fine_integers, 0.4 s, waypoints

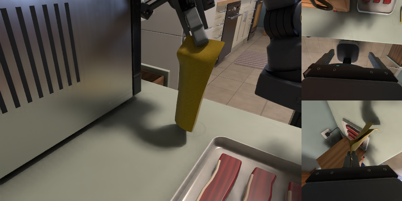R 557 -286 1040, 62 62 -48, -64 6 -77, 3. L 443 -45 1055, 0 0 -100, 0 -100 0, 110. Camera 902 -153 1130, -72 -48 -49, -57 82 2
55742,-28602,104028,-16483,12567,-1684,306,44348,-4502,105457,-31399,-14,20,11000

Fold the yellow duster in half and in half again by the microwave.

55743,-28622,103984,-16486,12569,-1674,491,44357,-4503,105449,-31408,-13,9,11000
